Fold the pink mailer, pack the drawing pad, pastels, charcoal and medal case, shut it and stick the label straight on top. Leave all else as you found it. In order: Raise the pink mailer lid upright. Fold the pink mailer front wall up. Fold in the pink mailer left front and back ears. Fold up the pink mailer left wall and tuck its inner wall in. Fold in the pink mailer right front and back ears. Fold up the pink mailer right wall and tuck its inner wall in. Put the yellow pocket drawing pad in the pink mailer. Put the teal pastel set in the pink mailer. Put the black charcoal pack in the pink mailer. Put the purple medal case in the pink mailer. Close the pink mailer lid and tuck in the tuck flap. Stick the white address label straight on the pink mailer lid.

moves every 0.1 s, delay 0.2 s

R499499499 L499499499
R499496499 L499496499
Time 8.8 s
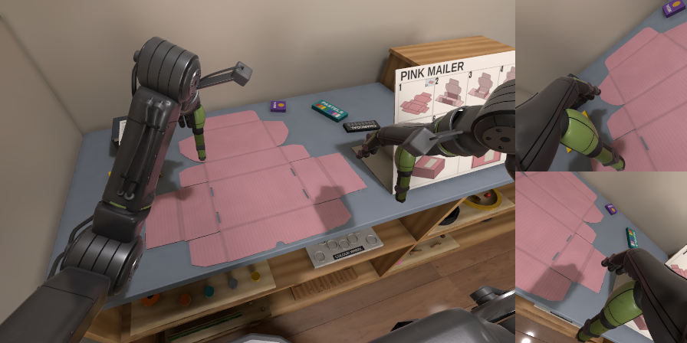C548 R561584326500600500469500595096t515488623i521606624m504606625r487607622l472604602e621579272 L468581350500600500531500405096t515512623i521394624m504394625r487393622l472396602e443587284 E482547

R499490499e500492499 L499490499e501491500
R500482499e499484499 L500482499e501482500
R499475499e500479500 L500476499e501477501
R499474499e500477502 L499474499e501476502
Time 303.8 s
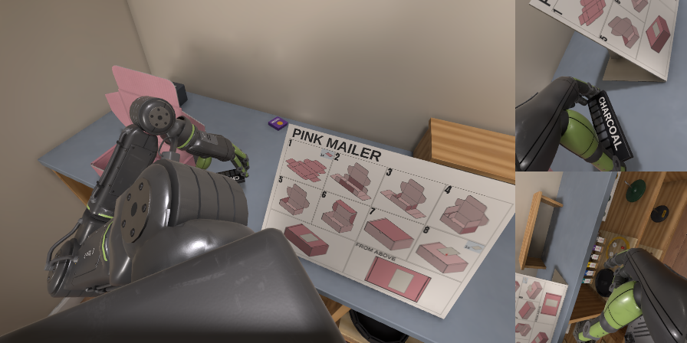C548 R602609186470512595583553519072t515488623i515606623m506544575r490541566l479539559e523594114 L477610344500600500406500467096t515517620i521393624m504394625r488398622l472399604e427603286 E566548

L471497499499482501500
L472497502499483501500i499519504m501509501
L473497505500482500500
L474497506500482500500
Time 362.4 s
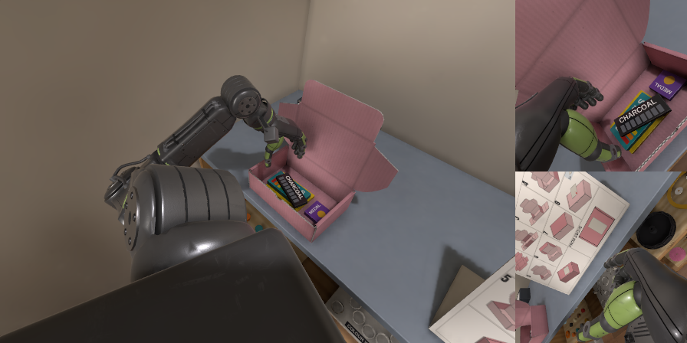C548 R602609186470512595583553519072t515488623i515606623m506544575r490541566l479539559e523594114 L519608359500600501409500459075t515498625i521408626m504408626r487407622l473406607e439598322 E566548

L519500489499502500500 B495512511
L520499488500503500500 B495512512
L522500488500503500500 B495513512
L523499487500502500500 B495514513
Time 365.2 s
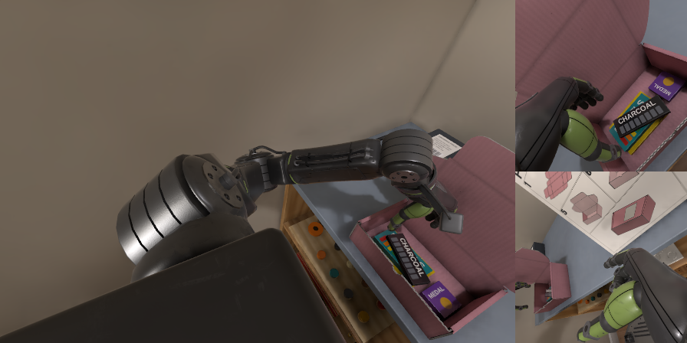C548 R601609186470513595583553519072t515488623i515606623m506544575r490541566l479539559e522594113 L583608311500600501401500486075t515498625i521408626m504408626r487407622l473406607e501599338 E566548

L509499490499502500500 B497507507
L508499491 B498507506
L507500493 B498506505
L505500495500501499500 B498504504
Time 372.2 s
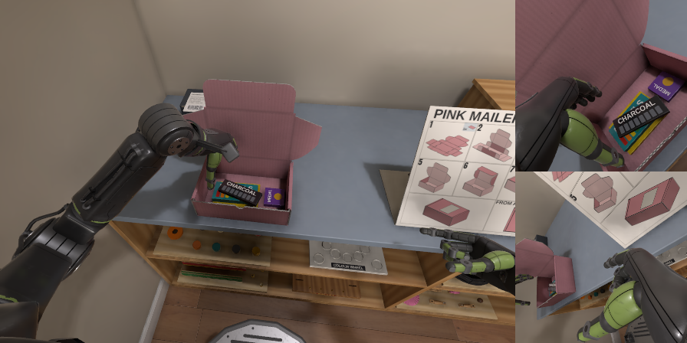C550 R587608294403512521524553581072t515488623i515606623m506544575r490541566l479539559e610593189 L480608342500600500459500409096t515510624i521398625m504396626r487398622l473403606e413600288 E506550

hold
hold
hold
hold
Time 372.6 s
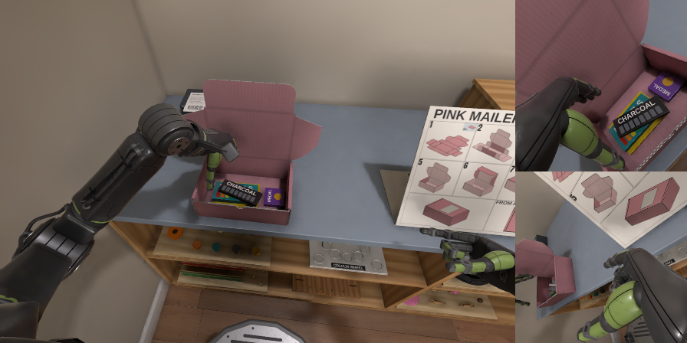C550 R587608294403512521524553581072t515488623i515606623m506544575r490541566l479539559e610593189 L480608342500600500459500409096t515512623i521396625m504394626r487393622l472396602e413600288 E506550

hold
Ri501500500m500500503r500499501
Ri502500500m499504519r500496510l501499504
Ri504500500m498525541r498509538l501499523
Ri505500501m498549544r496537553l497521545
Rm499555527r497564540l491555540
Rm500530508l492558518
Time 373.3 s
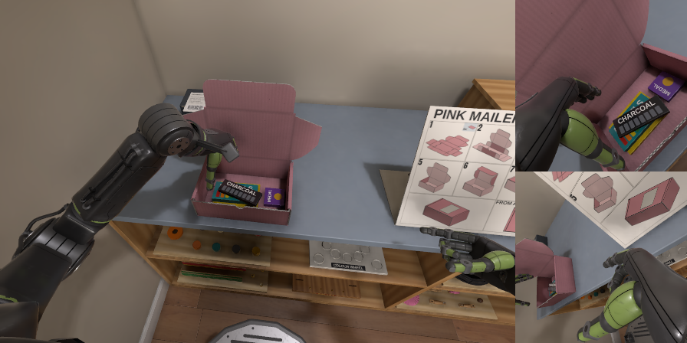C550 R587608294403512521524553581074t515488623i518605624m505549599r490537583l480537568e610593189 L480608342500600500459500409096t515512623i521396625m504394626r487393622l472396602e413600288 E506550

Rm500517500r502524501l495540496
Rr501512498l500517493
hold
Rl501503498
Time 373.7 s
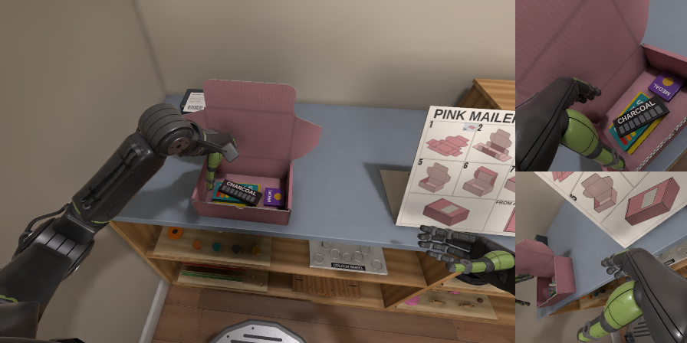C550 R587608294403512521524553581096t515488623i521605624m504601626r487599623l471597606e610593189 L480608342500600500459500409096t515512623i521396625m504394626r487393622l472396602e413600288 E506550

hold
Rl500501500
hold
hold
hold
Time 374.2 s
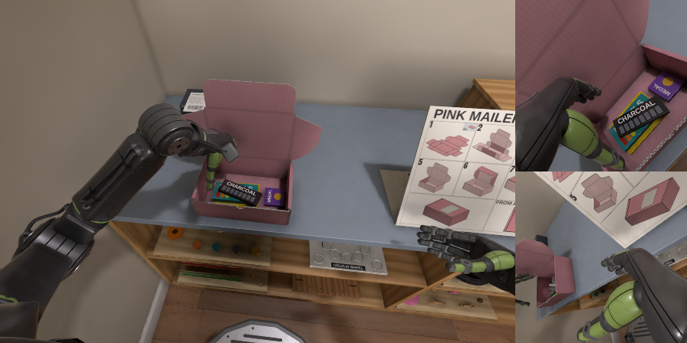C550 R587608294403512521524553581096t515488623i521605624m504606626r488607622l472604602e610593189 L480608342500600500459500409096t515512623i521396625m504394626r487393622l472396602e413600288 E506550

hold
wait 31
R486500510507501496500 L499487498506497498500t500495501i500504500m500505499r500505500l500503502
R472501519514502493500 L499474496513494496500t500491501i500505500m500511499r500511500l501508504
R466500522517503492500 L499470495515493495500t500492501i500503500m500510500r500511499
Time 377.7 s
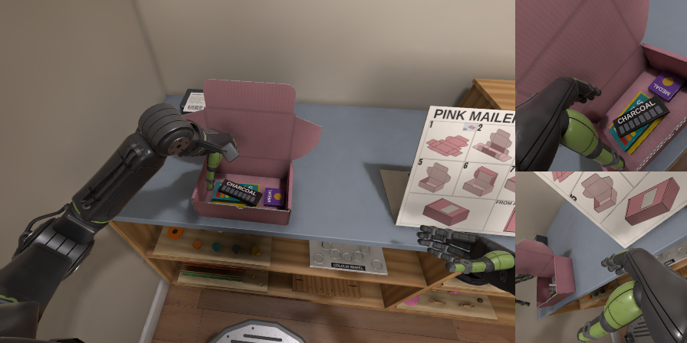C550 R586608294403513521525552582096t515488623i521605624m504606626r488607622l472604602e610593189 L480607342501600501460502409096t515512623i521396625m504394626r487393622l472396602e413600288 E506550

R466500522517503492500 L500470495515493495500t500489500i500504498m500509500l500506503
R466499521516503492500 L500470495515493495500t500495500i500503498r500504500l500506503
R466499520516504492500 L501471496515493495500t500491500i500505498m500510500r500511500l500508503
R466500519517504492500 L502471500515493495500t500495500i500510499m500505500r500511500l500509502
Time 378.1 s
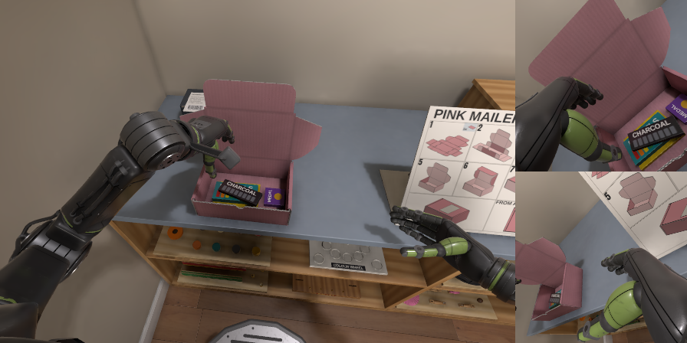C550 R572609304406518529533526591096t515488623i521605624m504606626r488607622l472604602e604602192 L480594341506597525471526408077t515499624i521407627m504407625r487405621l472404607e412600287 E506550

R467500520516503492500 L502469505514493495500t500495500i500505500m500505500r500505500
R477500530509502495500 L503463509510494497500t500496500i500506500m500504500r500502500
R487502541503501498500 L505455510506494499500t500498500i500502500m500501500
R493504546 L507452510504494500500t500491500i500506500m500502500
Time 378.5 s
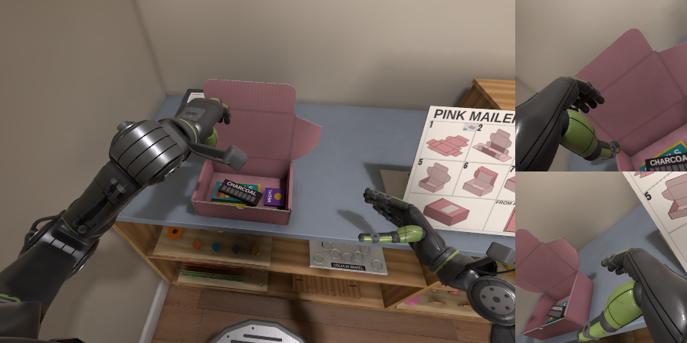C550 R558609314409521537538501592096t515488623i521605624m504606626r488607622l472604602e595611197 L481580343509588546483547413063t515493624i521414625m504414625r487415621l472415609e415600289 E506550

R494504546 L508455512504495500500t500497500i500502500
R493503546 L506475522502497500500t500491499i500505500m500504500
R489503543 L505496534499499500500t500503500i500498500m500501500e504490507
R474506533 L505505540
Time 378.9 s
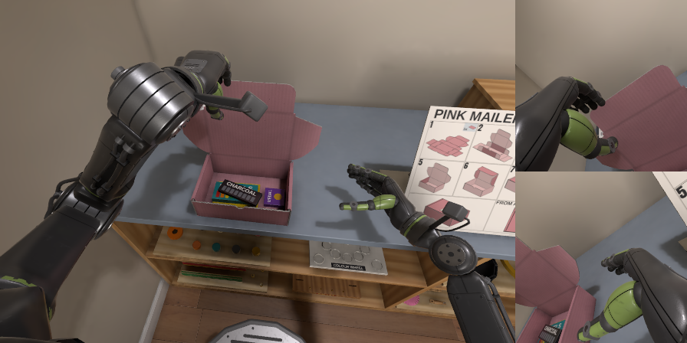C550 R554611334410521538538499592096t515488623i521605624m504606626r488607622l472604602e593618216 L484560348506585552490553416053t515486624i521419625m504417625r488416621l472415609e426589302 E506550

R458508522 L504506538499500500500t500501500i501500500r500504500l500504500
R452509516 L503509525t500493500i500505500m500502500
R453509514 L501513512t500496500m500505500r500504500l500504500
R459508510 L500515507t500496500i500505500r500505500l500504500
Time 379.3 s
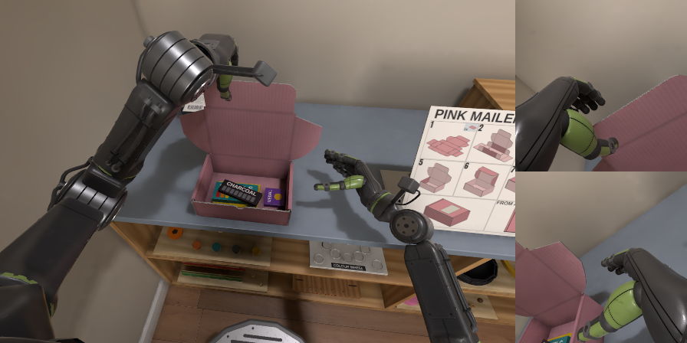C551 R540614347410521538538499592096t515488623i521605624m504606626r488607622l472604602e585622231 L486563364505587550490550414053t515487624i521419625m504418625r488418621l472417609e428586304 E506550

R469508505500500500500e483503507 L500514507t500496500i500505500m500505500r500505500l500505500
R484511501e499500502 L501508504i500505500m500505500r500505500l500505500
R496516499e506499499 Lt500497500i500505500m500505500r500505500l500505500
R501518498 Lt500496500i500505500m500505500r500505500l500505500
